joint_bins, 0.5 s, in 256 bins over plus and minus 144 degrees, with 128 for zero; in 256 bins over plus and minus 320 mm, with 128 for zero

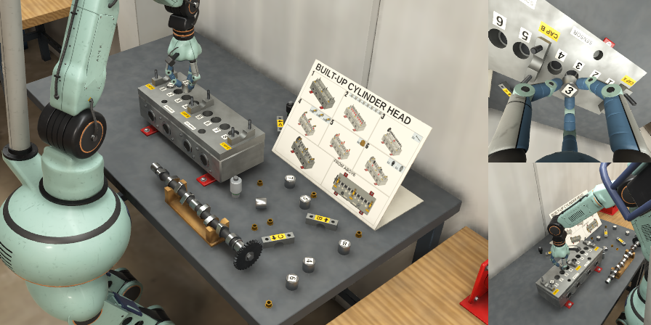R joints -21 12 111 -4 50 -66, 394 155 1004, 0 0 -100, 0 100 0, 24, tips 0 -21 146, 18 10 146, -16 10 146. Torso joints 265. Base. Camera -476 -1208 1988, 49 61 -62, 79 -62 1

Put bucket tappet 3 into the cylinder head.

127 129 128 128 127 129 16 128 127 129 130 129 129 126 129 129 128 128 128 128
